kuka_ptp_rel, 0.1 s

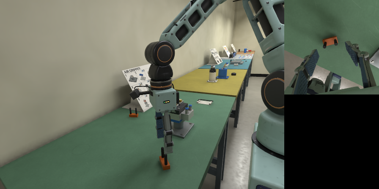R joints 53 29 83 133 -39 50 10, 338 101 98, 0 -1 -100, 72 -70 1, 76. Torso joints 356. Base. Camera 115 488 400, 58 -76 -30, -80 -59 -8

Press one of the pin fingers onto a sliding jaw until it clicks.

PTP_REL {A1 -0.40, A2 0.00, A3 -0.39, A4 0.28, A5 -0.30, A6 -0.38, A7 0.38}
